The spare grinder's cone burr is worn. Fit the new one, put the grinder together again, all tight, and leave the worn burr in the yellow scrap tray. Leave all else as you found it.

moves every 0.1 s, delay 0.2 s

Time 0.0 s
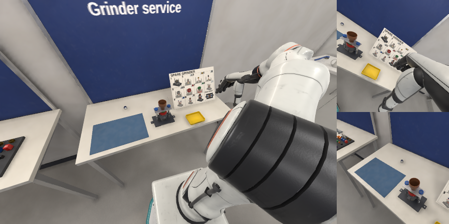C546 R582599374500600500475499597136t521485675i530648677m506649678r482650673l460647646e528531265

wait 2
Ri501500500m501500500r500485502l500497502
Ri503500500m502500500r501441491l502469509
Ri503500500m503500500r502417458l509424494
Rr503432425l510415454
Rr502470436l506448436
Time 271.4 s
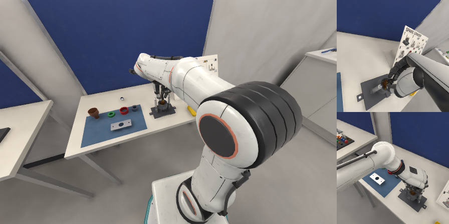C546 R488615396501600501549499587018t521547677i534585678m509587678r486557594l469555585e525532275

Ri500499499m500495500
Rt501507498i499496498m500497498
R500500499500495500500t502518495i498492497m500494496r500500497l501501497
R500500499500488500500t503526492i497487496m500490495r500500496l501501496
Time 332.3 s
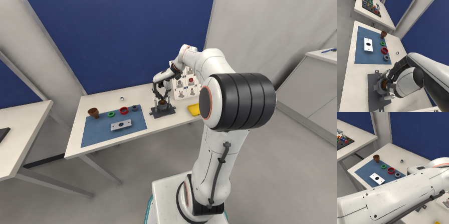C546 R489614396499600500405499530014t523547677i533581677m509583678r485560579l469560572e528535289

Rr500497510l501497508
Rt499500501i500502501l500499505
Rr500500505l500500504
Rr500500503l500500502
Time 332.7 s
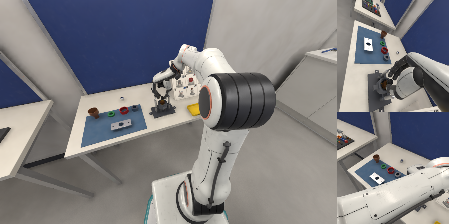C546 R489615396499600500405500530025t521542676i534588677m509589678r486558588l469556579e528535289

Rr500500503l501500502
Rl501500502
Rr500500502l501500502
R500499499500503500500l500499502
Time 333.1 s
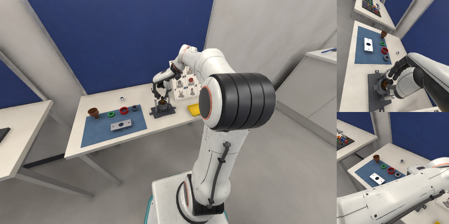C546 R489615396500600500405500530024t521543677i534589678m509589678r486557592l469556582e528535289

R500499499500509500500l500499501
R500499499501516500500
R501499499501521500500
R501499499501525500500
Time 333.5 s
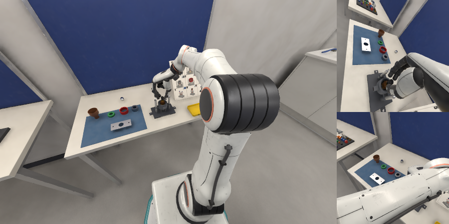C546 R488615396500600499408500539024t521543677i534589678m509589678r486557594l469556584e528534287

R501499499501525500500
R500499499501523500500
R500499499501522500500
R500499499501520500500
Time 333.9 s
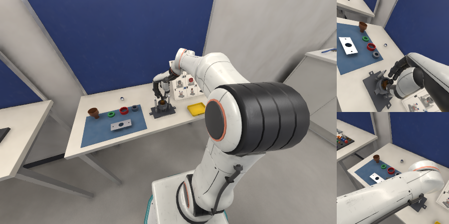C546 R488615396499600499427500569024t521543677i534589678m509589678r486557594l470556584e528532278

R501498499501519499500
R501499499501518499500
R500498500501517499500
R500499499501516500500
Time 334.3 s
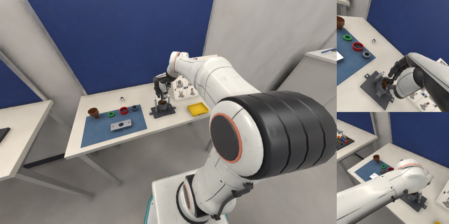C546 R488615396499600499448500585024t521543677i534589678m509589678r486557594l470556584e529532271

R500499499501516500500
R500500499500516499500
R500500500500516499500
R500499500500517499500
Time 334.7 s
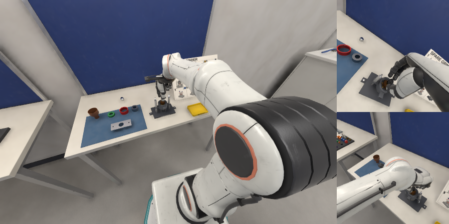C546 R488615396499600500474499597024t521543677i534589678m509589678r486557594l470556584e530532267

R501499499500518499500
R500500499500519499500
R500500499500521499500
R500500500500524499500
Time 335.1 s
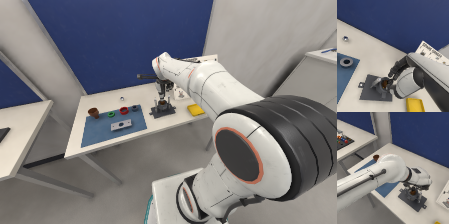C546 R488615396499600501501499600024t521543677i534589678m509589678r486557594l470556584e530532267

R501499500500526499500
R501499500500524499500
R501500500500518499500
R501500500499511499500
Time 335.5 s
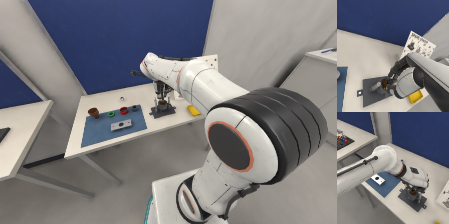C546 R488614396499600501536499593024t521543677i534589678m509589678r486557594l470556584e528532271

R501500499499505500500
R500500499
hold
Rt500506500i500494500m500495500
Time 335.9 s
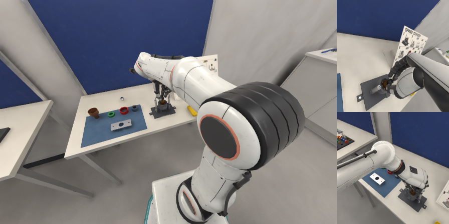C546 R489614396500600501550499587024t521543677i534589678m509589678r486557594l470556584e526532275

hold
Rt500506500i500494500m500495500
Rt500506500i500494500m500495500
Rt500501500i500494500m500500499
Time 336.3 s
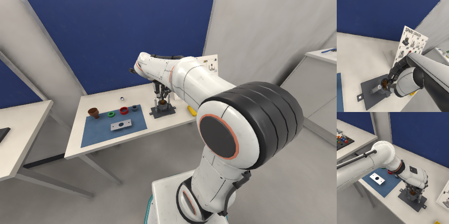C546 R488615396500600501549499587015t521548677i534584678m509585678r486557594l470556584e526532275

Rt501510497i499495498m500496498r500500498l501500499
Rt502521493i498491496m499491496r500500496l501501496
Rt502522492m499490496r500500496
R501499499500497500500t502519493m499491496r500500496l501501496
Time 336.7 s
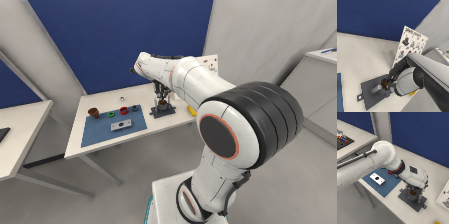C546 R488615396500600501549499587011t521550677i534581679m509584678r486557593l470556584e526532275

R501499500500491500500t502520493i498490496m500491496r500500496l501501497
R501499500500484500500t502521493i497489496m500490496r500501496l500501497
R501499500500478500500t502523492i497488496m500489496r500501496l500500497
R501499500500475500500t502526490i497487495m500488495r500501496l500501497
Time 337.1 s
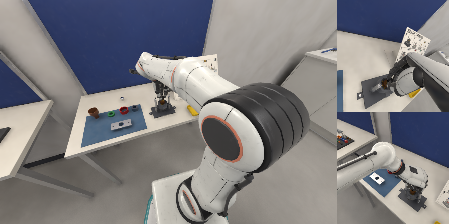C546 R488615396500600501544499590009t522551676i534580678m508582677r486557588l470557579e526532274

R501499500500475501500t502528490r500501496l500501497
R501499500501477501500m499488495r500501496l500501497
R501499500501480501500r500501497
R500499500501482501500
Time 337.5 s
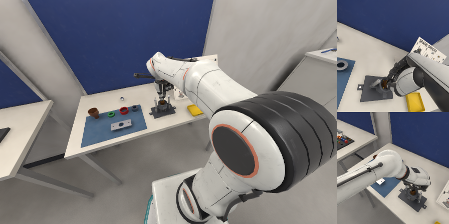C546 R488615396501600500506500600008t522551677i534580678m509582677r486559582l470559574e529532269

R501499500500483501500r499502498l500501499
R501499500500483501500
R500499500500484501500
R500499500500484501500
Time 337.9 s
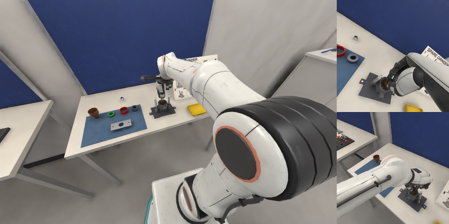C546 R488615396501600500478500598008t522551677i534580678m508581677r486560580l469559572e530532267

R500499500500484501500
R500499500500483501500
R500499500499483501500
R499499500499482501500
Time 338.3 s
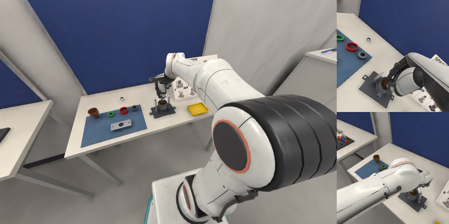C546 R489615396500600501454499589008t522551677i534580678m508581677r485560579l469560572e529532269

R499499500500481501500
R499499500500479501500
R499499500499478500500t500528490
R499499500499476500500
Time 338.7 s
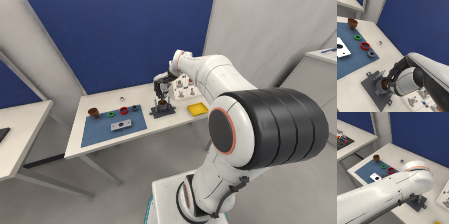C546 R489615396500600501431499573008t522551677i534579678m508581677r485560579l469560572e529532273

R499499500499475501500
R499500500499477501500
R499500500498481501500
R499500500498488500500
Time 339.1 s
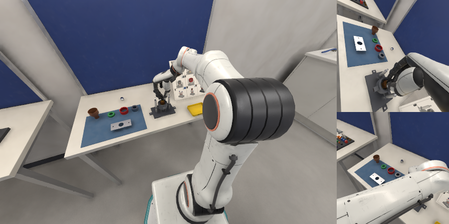C546 R489615396500600501410499544008t522551677i534579678m508581677r485560579l469560572e528533282

R499500500499495500500
hold
hold
R499499500
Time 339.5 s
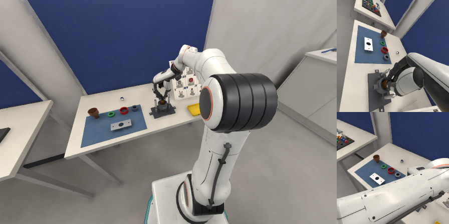C546 R489615396500600501405499530008t522551677i534579678m508581677r485560579l469560572e528534289

R498498500499500500500t499528489m500490495
R498497500
R498496500
hold
hold
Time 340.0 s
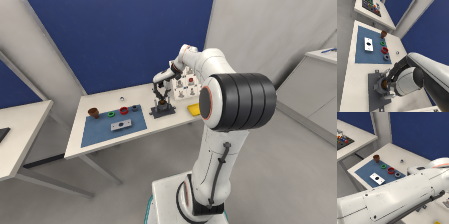C546 R489614396500600500405500530008t522551677i534579678m508581677r485560579l469560572e528535289

Rt499515496i499494498m500495498
Rt500501500i500500501m500499500
Rt500499500i500501500m500501500
Rt500499499i500502499m500502499
Rt499500499i500502499m500503500
Rt500500499i500503500m500503500
Rt499496499i500507500m500506500r500500504l501497503
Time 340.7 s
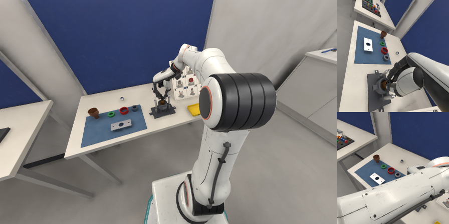C546 R489614396500600500405500530013t523546678i534581678m508582677r485560579l469560572e528535289

Ri500506500m500505500r500498505l500498504
Ri500505501r500497510l501497508
Rt499500500i500502501l501499504
R501499499r500500505l502497505
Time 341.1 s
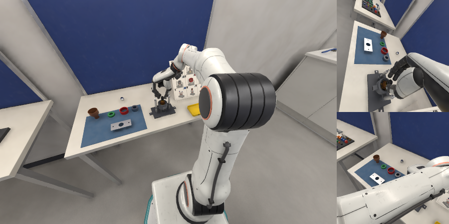C546 R488614396500600500405500530023t522543676i534587677m508588677r486560583l469557575e528535289

Rr500500503l501499504
Rt500501500m501500500r500500503l500500504
Rl500500502
Rr500500502l500500502
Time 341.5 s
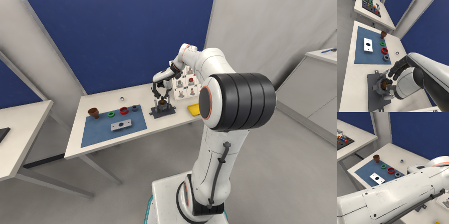C546 R489614396500600500405500530025t521543676i534589678m508589677r486558591l470555582e528535289

R500500499
R501502499
R501502499500503500500
R501501499500509500500
R500499499501515500500
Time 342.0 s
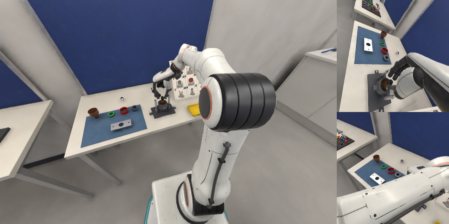C546 R489614396500600500405500530024t521544676i534589678m509589677r486557594l470555585e528535289

R500499499501522500500
R500499499501525500500
R501498499501524500500
R501498499501523500500
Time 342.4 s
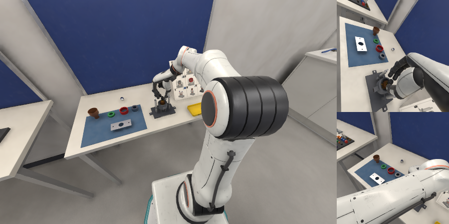C546 R489615396500600499413500550024t521544676i534589678m509589677r486557594l470555585e528533283

R501499499501522500500
R500499499501520500500
R500499499501519499500
R500499499501518499500
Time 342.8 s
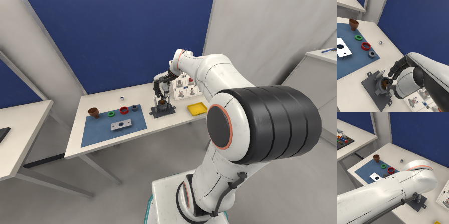C546 R489615396499600499436500577024t521544676i534589678m509589677r486557594l470555585e529532274

R500498499501517500500
R500499499501516500500
R500499500501516499500
R500499500500516499500
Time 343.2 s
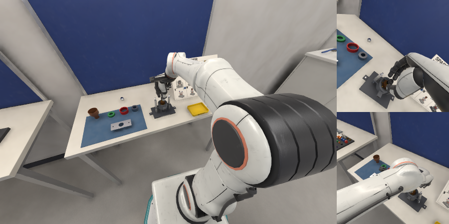C546 R489615396499600500457500590024t521544676i534589678m509589677r486557594l470555585e529532269

R500500500500516499500
R500500500501517499500
R500499500501518499500
R500499499500519500500
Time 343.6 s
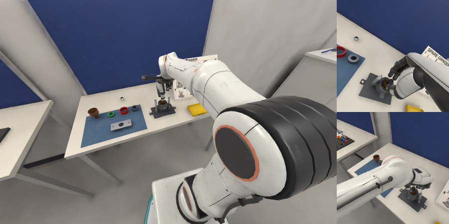C546 R488615396499600500480500598024t521544676i534589678m509589677r486557594l470555585e530532267

R500500499499521500500
R500500499499524499500
R500500500500526499500
R501500500500524499500
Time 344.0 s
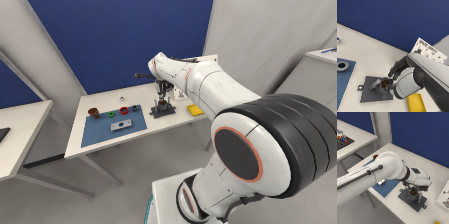C546 R488614396499600501508499600024t521544676i534589678m509589677r486557594l470555585e529532269

R501500500500518499500
R500500500499511499500
R500500499499505499500
R501500499
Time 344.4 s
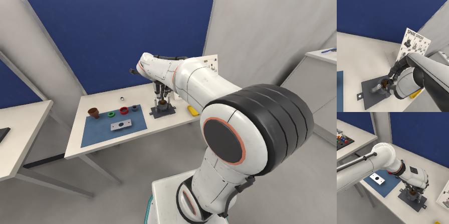C546 R488614397499600502546499589024t521544676i534589678m509589677r486557594l470555585e526532274

hold
Rt500504501i500494500m500496501
Rt500504501
Rt500505500i500494500m500495500
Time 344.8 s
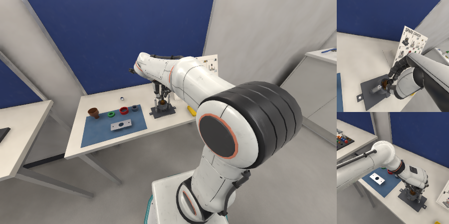C546 R488615397500600501550499587024t521544676i534589678m509589677r486557594l470555585e525532275

Rt500507500i500494500m500494500
Ri500494500m500494500
Rt500502499i499498499m500498499
Rt501512495i498495497m499495496r500500498l500501498
